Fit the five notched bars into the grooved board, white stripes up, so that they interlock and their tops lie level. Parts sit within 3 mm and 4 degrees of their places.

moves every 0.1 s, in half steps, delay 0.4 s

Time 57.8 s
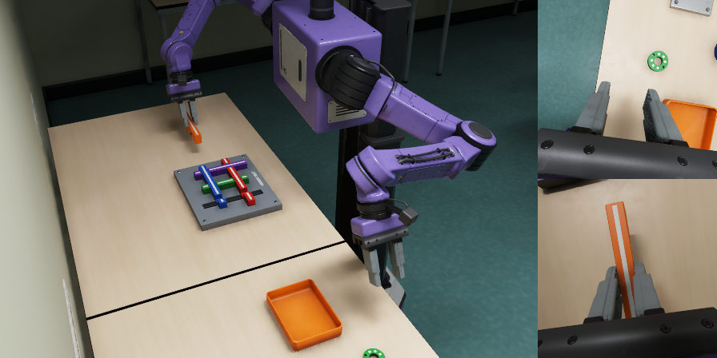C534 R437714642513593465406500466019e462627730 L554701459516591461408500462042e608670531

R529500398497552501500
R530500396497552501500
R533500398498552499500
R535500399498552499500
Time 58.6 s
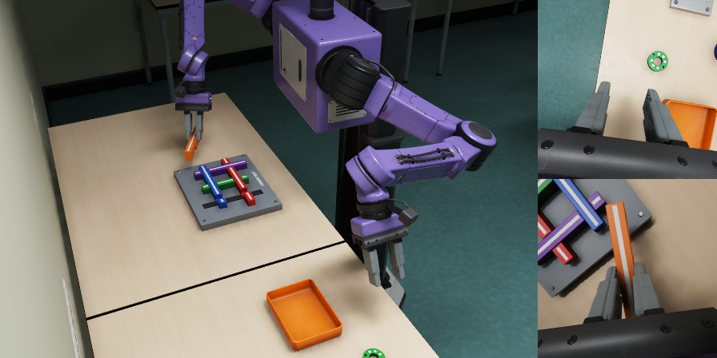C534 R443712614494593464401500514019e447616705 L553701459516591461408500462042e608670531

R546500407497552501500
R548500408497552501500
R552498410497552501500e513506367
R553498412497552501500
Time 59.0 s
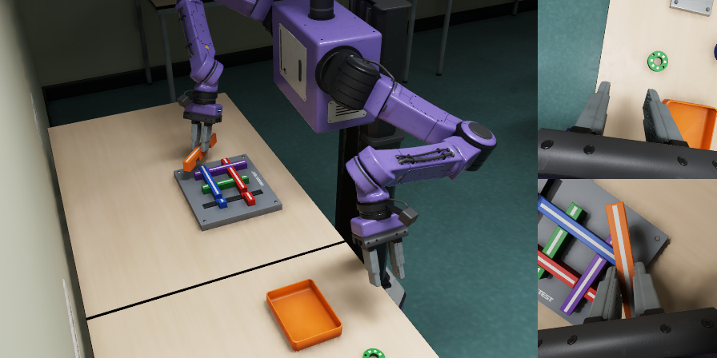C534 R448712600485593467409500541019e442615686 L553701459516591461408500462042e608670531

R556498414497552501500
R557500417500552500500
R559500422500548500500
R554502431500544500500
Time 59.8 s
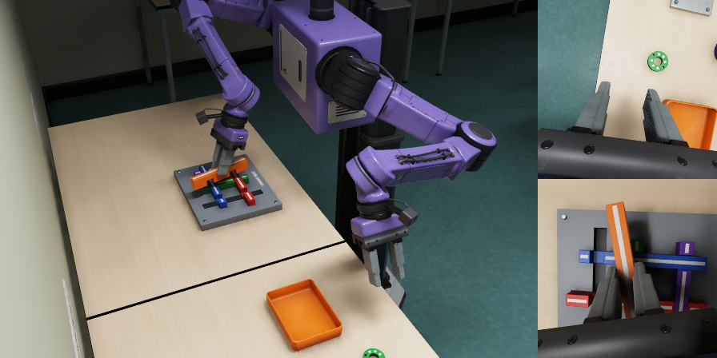C534 R465712571468593481448500585019e448619642 L553701458516591461408500462042e608671531

R506520492
R502514496500502500500
hold
hold
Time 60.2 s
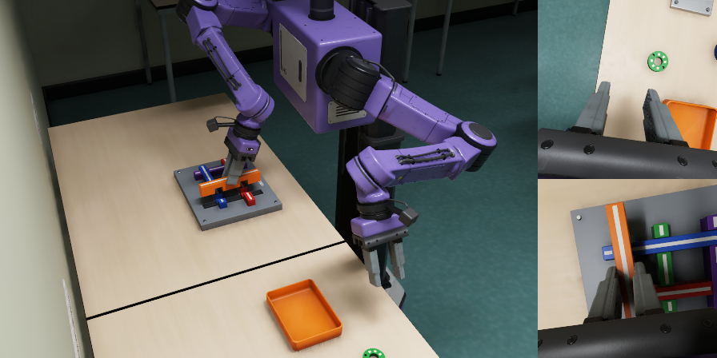C534 R470714564466593485460500592019e451622635 L554701458516591461408500462042e608671531

hold
hold
R500508500499500502500
R499516502
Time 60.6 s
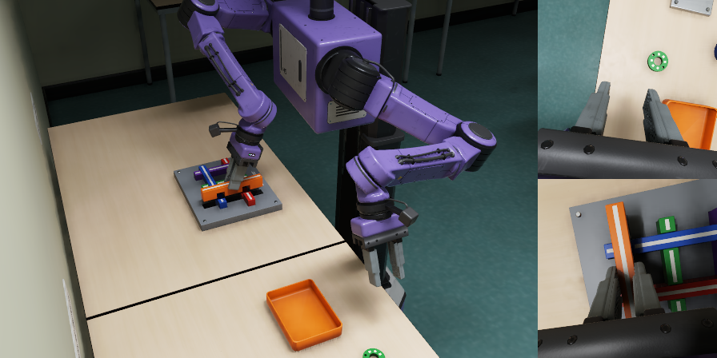C534 R471717563466593486462500593019e452624633 L554701458516591461408500462042e608671531

R499522502
R500524500
R500524500
R500524500
R500522500
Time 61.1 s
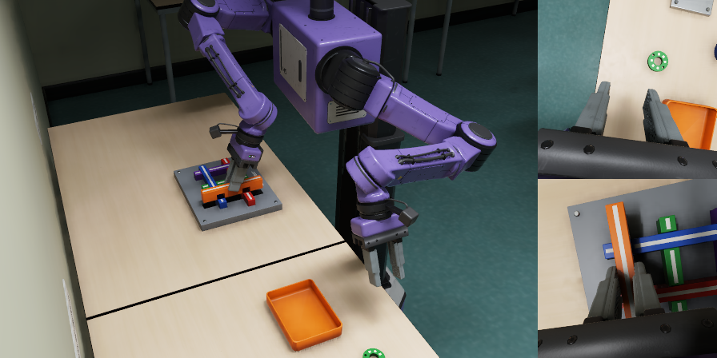C534 R471718563465593486462500593019e452625633 L554701459516591461408500462042e608671531

R500520500
R502516501
R501514503
hold
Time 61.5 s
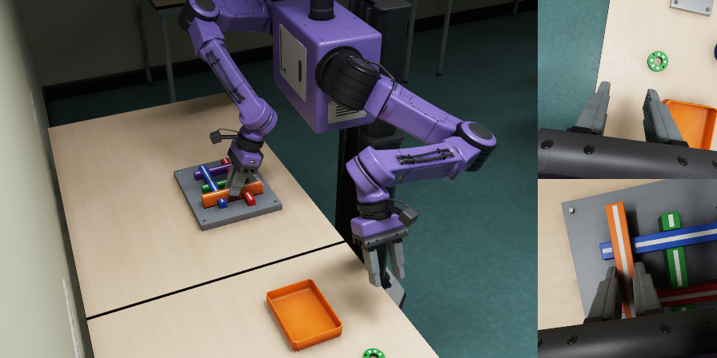C534 R471722563465593485462500593019e452627632 L554701458516591461408500462042e608671531

hold
R500502500
hold
hold
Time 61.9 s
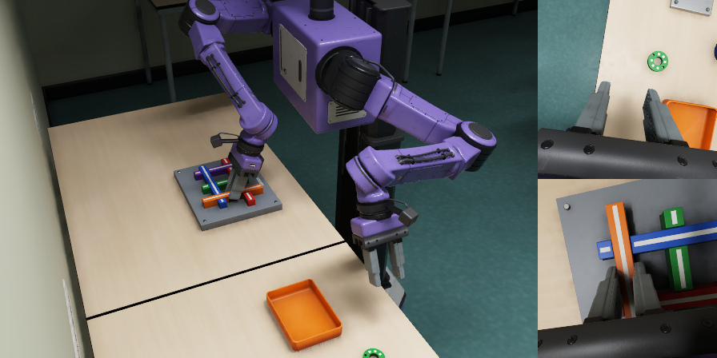C534 R471725563465593485462500593019e452629631 L554701458516591461408500462042e608671531

R500500500502500501523
hold
hold
hold
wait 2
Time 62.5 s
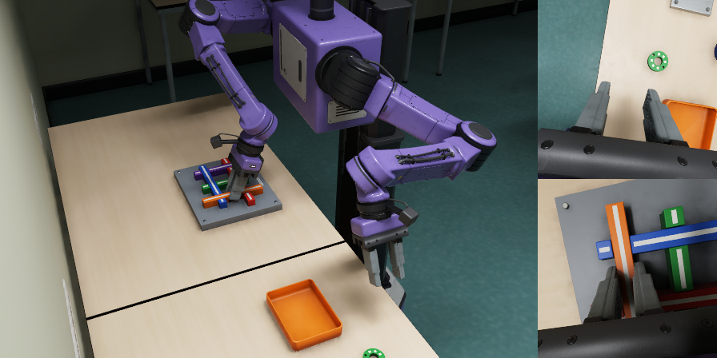C534 R471725564465593486462500593027e452629631 L554701459516591461408500462042e608671531

R500480500
R499458502
R501426507
R506402519500500500540e497434537
R512390542500500500540e496422552
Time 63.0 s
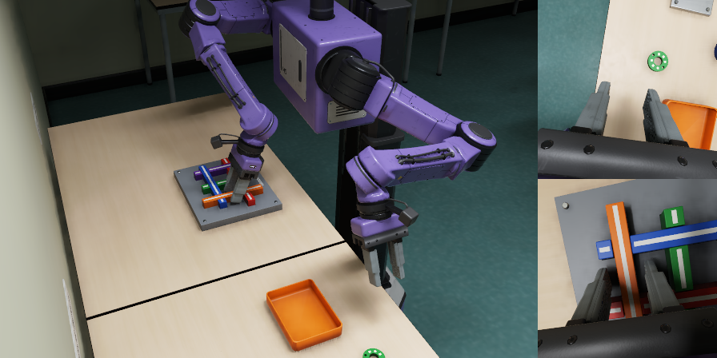C534 R471725563465593486462499593042e452629631 L554701458516591461408500462042e608671531

R521392567500500500537
R530406594
R536422613
R536442621
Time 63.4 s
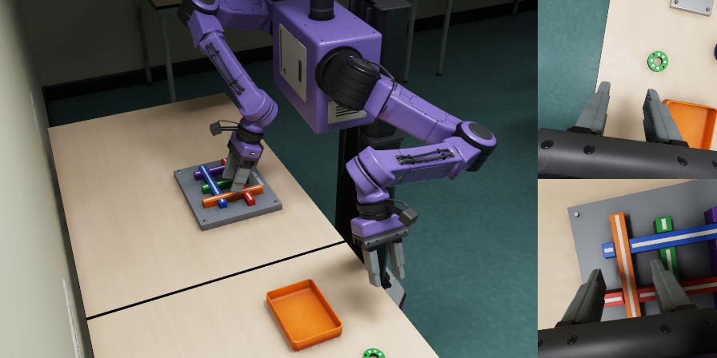C534 R472712566465592486462500593082e452620636 L553701458516591461408500462042e608670531

R535458615
R528476594
R520490569
R512496542
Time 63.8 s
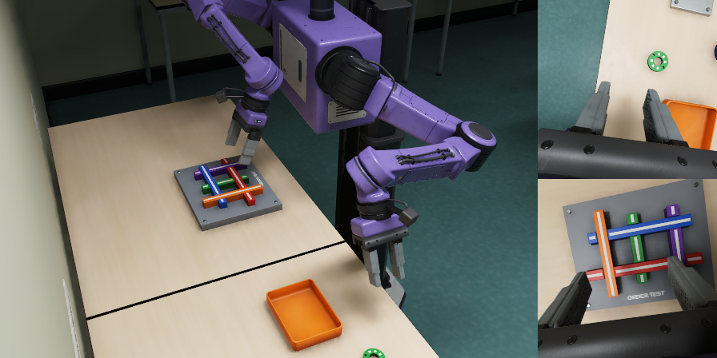C534 R476699579465592485462500592094e450612645 L554701458516591461408500462042e608671531

hold
R503500508
hold
hold
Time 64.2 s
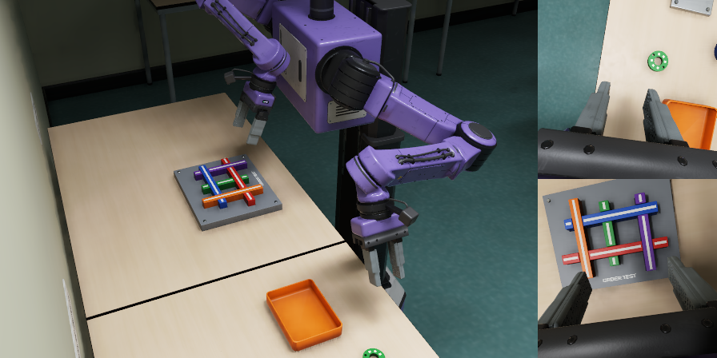C534 R480695594465592485462500593094e448606656 L554701459516591461408500462042e608671531

hold
hold
hold
hold
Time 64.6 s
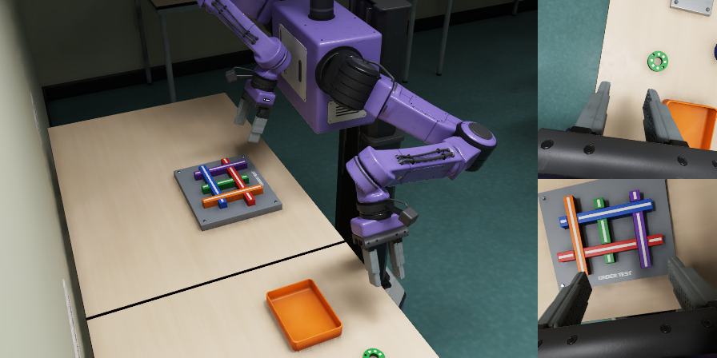C534 R481695595465592486462500593094e448606657 L554701459516591461408500462042e608671531

hold
hold
hold
hold
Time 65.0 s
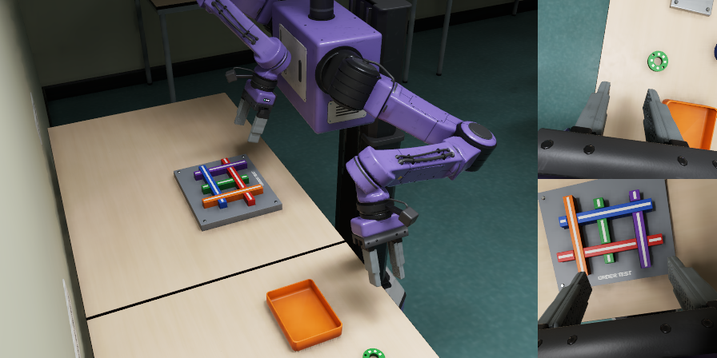C534 R481695595465592486462500593094e448606657 L554701459516591461408500462042e608671531

hold
hold
hold
hold
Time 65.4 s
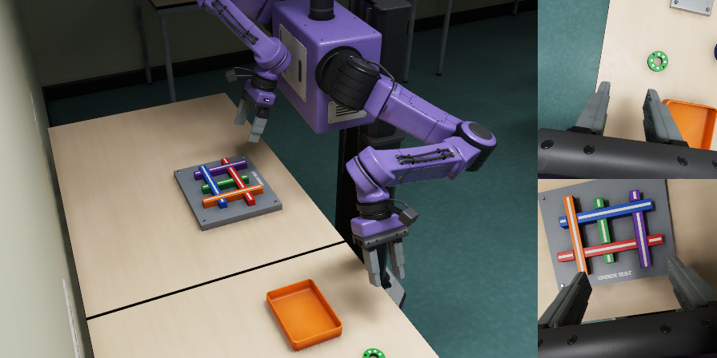C534 R481695595465593486462500593094e448606657 L554701459516591461408500462042e608671531

done
